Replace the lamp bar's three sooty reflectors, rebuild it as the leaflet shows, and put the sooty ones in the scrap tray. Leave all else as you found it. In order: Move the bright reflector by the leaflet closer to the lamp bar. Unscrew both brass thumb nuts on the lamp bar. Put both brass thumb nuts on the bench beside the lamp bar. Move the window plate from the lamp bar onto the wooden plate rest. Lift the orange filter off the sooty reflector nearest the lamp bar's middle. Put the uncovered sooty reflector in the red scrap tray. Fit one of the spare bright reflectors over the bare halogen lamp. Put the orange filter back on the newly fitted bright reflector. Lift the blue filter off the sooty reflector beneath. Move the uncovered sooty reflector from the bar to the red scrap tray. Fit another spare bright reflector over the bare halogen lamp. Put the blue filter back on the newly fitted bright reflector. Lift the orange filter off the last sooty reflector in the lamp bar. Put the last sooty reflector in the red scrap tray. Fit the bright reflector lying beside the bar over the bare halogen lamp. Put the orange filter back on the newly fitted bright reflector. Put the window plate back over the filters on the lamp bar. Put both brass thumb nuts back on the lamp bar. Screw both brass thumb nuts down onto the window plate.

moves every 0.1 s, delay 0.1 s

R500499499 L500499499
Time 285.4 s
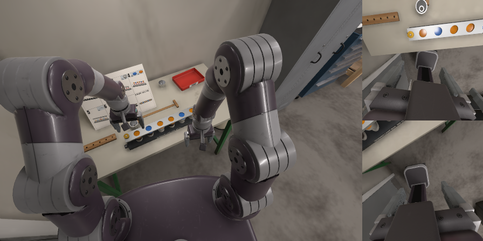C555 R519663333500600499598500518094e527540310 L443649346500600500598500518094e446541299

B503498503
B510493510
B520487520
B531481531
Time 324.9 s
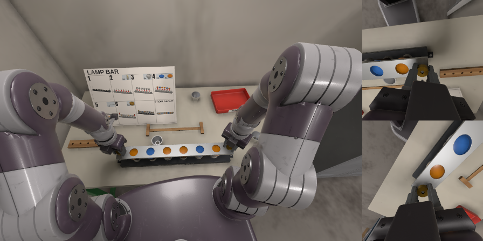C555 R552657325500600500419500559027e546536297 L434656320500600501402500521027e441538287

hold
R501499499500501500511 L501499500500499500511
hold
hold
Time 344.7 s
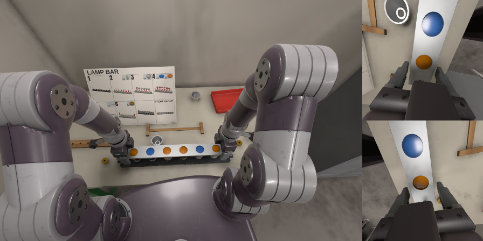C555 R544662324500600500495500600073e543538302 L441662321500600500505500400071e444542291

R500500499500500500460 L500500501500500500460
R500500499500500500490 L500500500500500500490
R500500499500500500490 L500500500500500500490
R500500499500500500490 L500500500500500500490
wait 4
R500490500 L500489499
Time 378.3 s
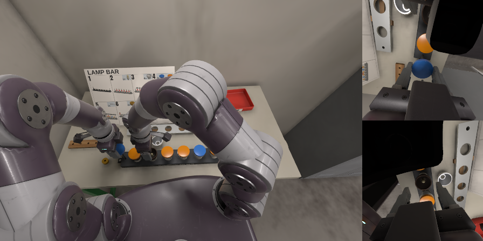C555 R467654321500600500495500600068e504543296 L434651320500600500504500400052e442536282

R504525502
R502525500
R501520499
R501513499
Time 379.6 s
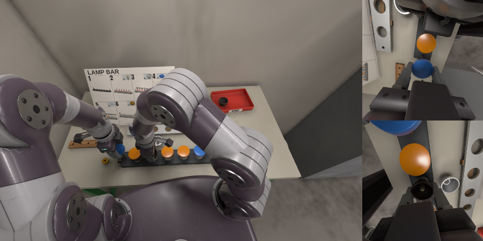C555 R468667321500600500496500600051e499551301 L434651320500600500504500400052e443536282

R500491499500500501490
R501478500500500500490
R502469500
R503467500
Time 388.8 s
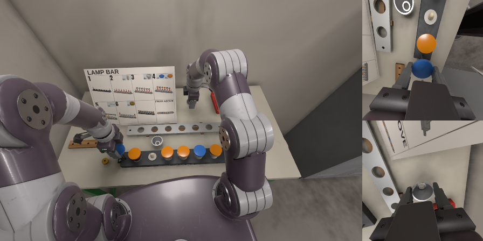C555 R512661387499599511496489599053e526558330 L434651320500600500504500400052e442536282

R478493448497499500500
R476492449
R475492450498500500500
R473493451
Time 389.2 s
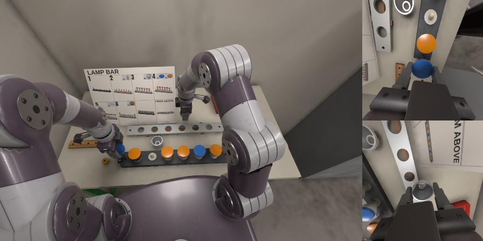C555 R502658366499600509496491600053e521549318 L434651320500600500504500400052e442536282

R471493452
R470493454499500501500
R468493455
R466493455
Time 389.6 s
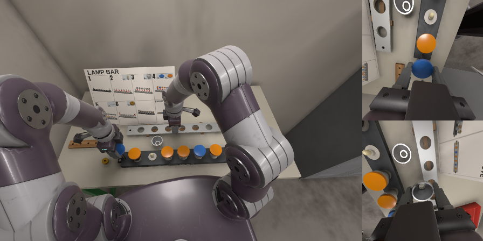C555 R490656347500600509496491600053e516544307 L434651320500600500504500400052e442536282

R465492456
R464493458500500501500
R464495459
R465498461500500501500
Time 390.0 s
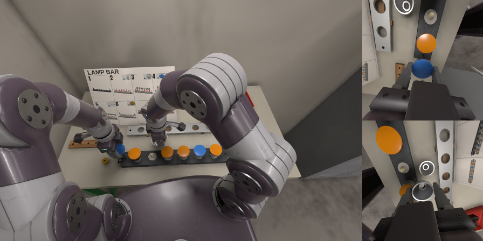C555 R475653330500600510496490599053e510542297 L434651320500600500504500400052e442536282

R472503469
R483511481500499501500
R493512492
R498507497500500501500
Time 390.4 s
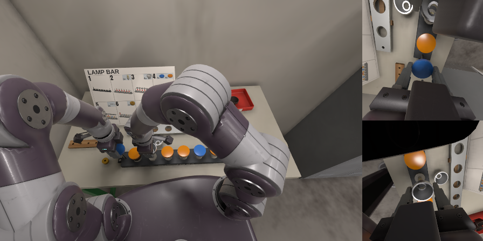C555 R467656322499599510495490599053e505544294 L434651320500600500504500400052e443536282

hold
hold
hold
hold
R500506500
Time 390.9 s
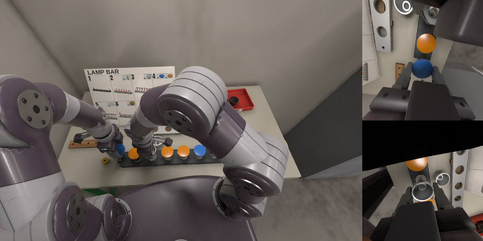C555 R467657321499599510496490599053e505544294 L434651320500600500504500400052e443536282

R501513500
R501517500
R501518500
R501516499
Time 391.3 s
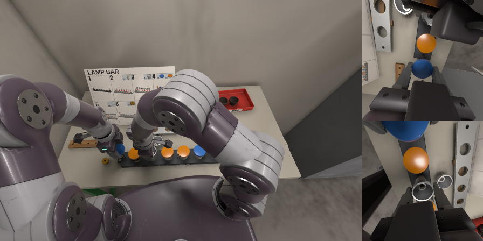C555 R467664322499600510496490599053e501548296 L434651320500600500504500400052e443536282

R501512499
R501506499
hold
hold
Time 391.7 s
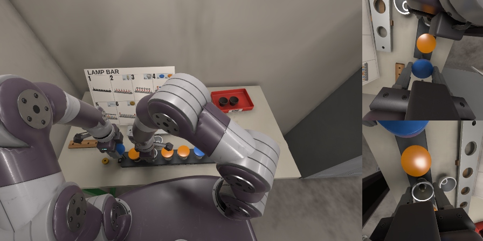C555 R467667322499599510496490599053e499550297 L434651320500600500504500400052e442536282

hold
hold
R501500499500500500515
hold
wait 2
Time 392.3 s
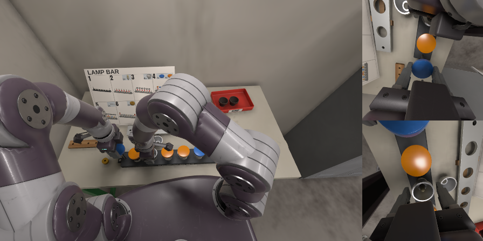C555 R467667321499599510496490599068e499550297 L434651320500600500504500400052e443536282

R501493500
R501481500
R505475499 L507497500
R513478499499500500500 L517492500
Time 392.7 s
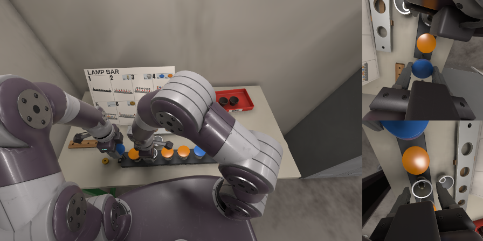C555 R468661321498599510496490599068e503546295 L435651321500600500505500400052e443536282

R526484500497500500500 L531492500
R540487501496500499500 L545498501
R549489501496500499500e528483501 L554505502e511501501
R553491501496500499500 L557510502
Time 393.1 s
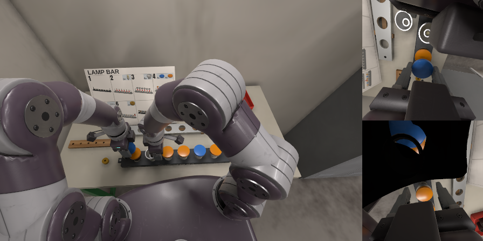C555 R480656322498600506496494600068e511542295 L448649321499600500505500400052e448535281

R549493501496500498500 L548513501500500499500
R539494501496500498500 L533517500
R525496500 L517515500
R511498500 L506507500
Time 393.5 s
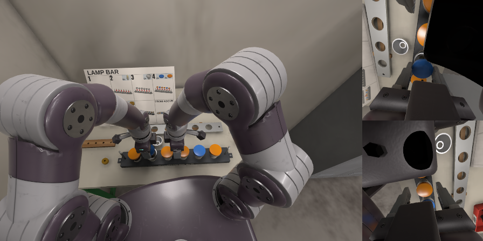C555 R498653322499600500496500600068e522536294 L466656322499600500505500400052e456540287

L501501499
hold
hold
hold
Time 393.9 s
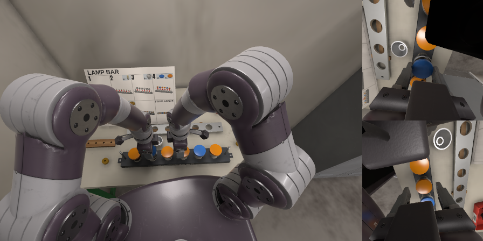C555 R499653322500600500496500600068e523536294 L466657322500600500505500400052e457540287

hold
R500499499
Re500501500 L500502499e502499505
L500506499
L500509500
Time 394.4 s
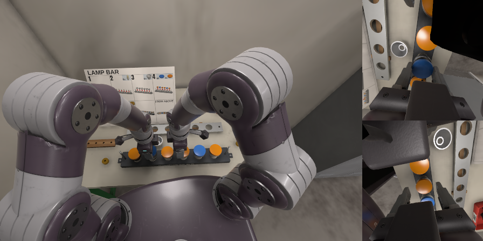C555 R499653322500600500496500600068e523537294 L466658322500600500505500400052e457541288

L500510500
L500509499
L500507499
L500504499
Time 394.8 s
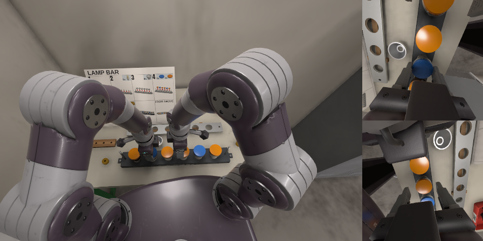C555 R499653322500600500496500600068e523537294 L466662322500600500504500400052e458543292

L500502499
hold
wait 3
L500500499500500500516
hold
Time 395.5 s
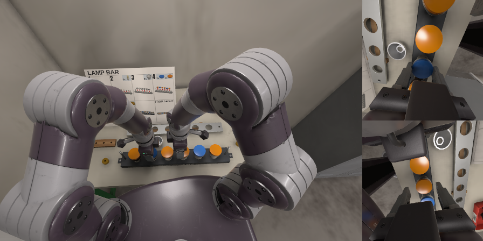C555 R499653322500600500496500600068e523537294 L466663322500600500504500400052e458544292

hold
hold
L500494499
L500485499
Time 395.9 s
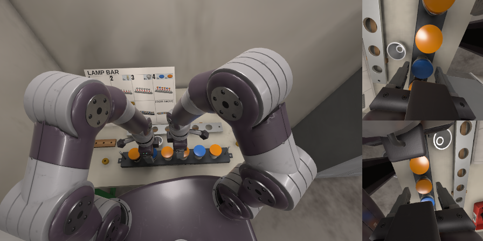C555 R499653322500600500496500600068e523537294 L466663322500600500504500400068e458543292

L496481499
L489483499
L478488498
L467491498
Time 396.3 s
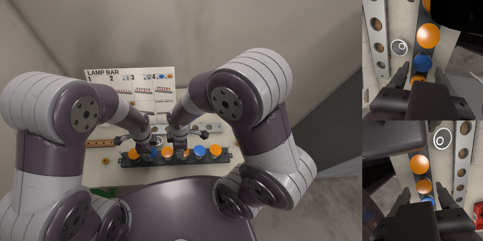C555 R499653322500600500496500600068e523537294 L463656322500600500504500400068e454539287

L464494498
L470496498
L481497498
L491498499
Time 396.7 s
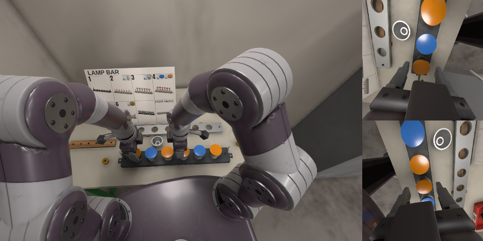C555 R499653322500600500496500600068e523537294 L451654321501600500505500400068e449538285

hold
hold
L501500499500500500500
hold
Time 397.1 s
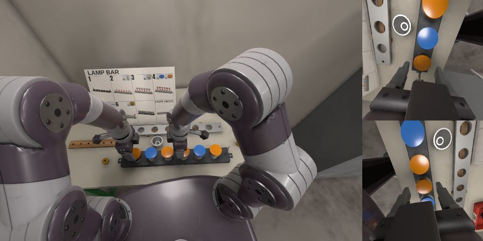C555 R499653322500600500496500600068e523537294 L448654321500600500504500400068e448538284

hold
hold
Re504504496 L499511500e500509504
L499522500
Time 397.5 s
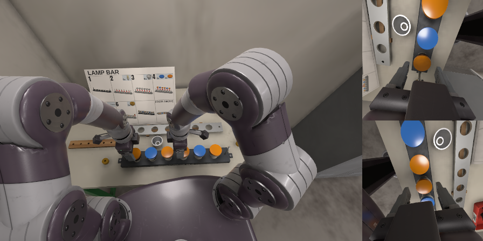C555 R499652322500600500496500600068e523536293 L448655321500600500504500400068e448538285

L499522499
L500514499
L500508499
hold
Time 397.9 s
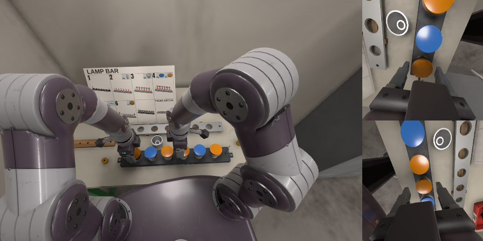C555 R499651322500600500496500600068e524536292 L448661321500600500504500400068e448541290

hold
hold
hold
L500499499500500500460
L500499499500500500460
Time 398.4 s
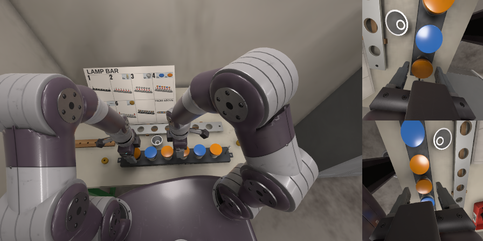C555 R499651322500600500496500600068e524536293 L448661321500600500504500400068e448542290

L501500500500500500460
L501500500500500500490
R492500499 L500492499500500500490
R476500498 L500479499500500500490
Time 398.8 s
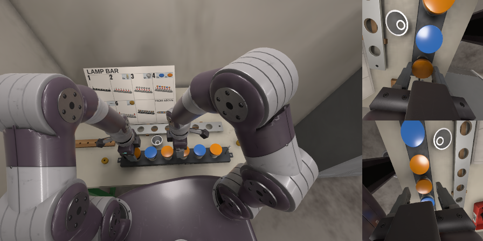C555 R499651322500600500496500600068e523536293 L448661321500600500504500400052e448541290

R461500497 L497470500
R450500496 L490468499
R444501496 L477474498
R443501497 L462485498
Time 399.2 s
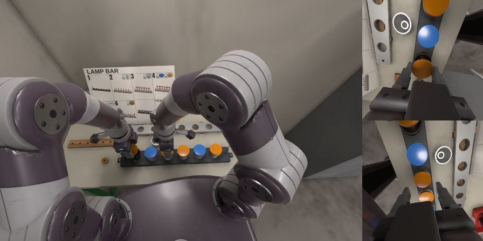C555 R481652321501600501496500600068e512540295 L445649321500600501504501400052e446535280

R443501497 L451496498
R443501497 L446503497
R449501497 L451506497
R459500497 L460506498
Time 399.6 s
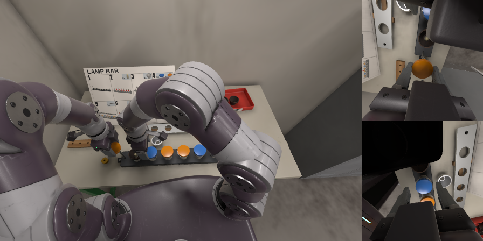C555 R458652320501600501496499600068e499546296 L425648320501600500504500400052e438536281

R473500498 L474504498
R489500498 L489501498
R499499499
hold
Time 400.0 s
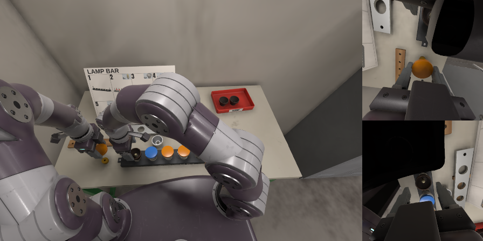C555 R449653320501600500496500600068e495549296 L416649320500600500504500400052e436537282

hold
hold
hold
hold
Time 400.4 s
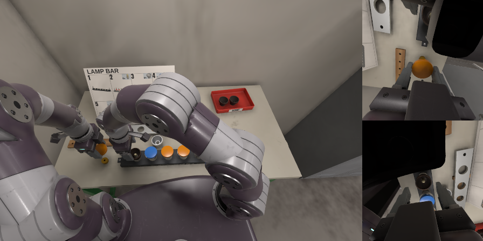C555 R449653320500600501496500600068e495549296 L416649320500600500504500400052e435537282

hold
R502499500
hold
hold
hold
